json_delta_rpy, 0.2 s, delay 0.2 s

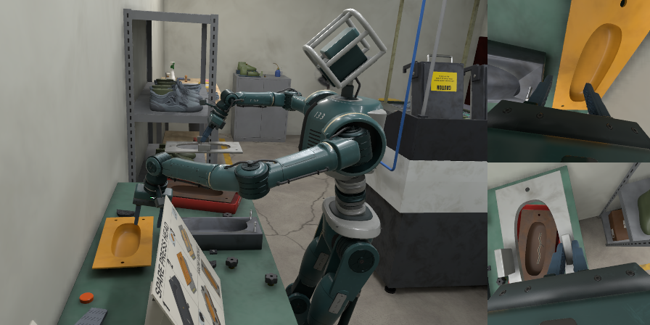R 522 -404 220, 49 6 -87, 13 -99 0, 14. L 640 169 100, 20 -14 -97, 97 17 18, 58. Base. Camera 379 1345 697, -2 -95 -31, -100 0 6

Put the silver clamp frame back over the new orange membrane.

{"right": {"grip": 0.00}, "left": {"position": {"x": 2.9, "y": -2.6, "z": -22.2}, "rotation": {"roll": 0.0, "pitch": 0.2, "yaw": 0.0}, "grip": 0.44}}
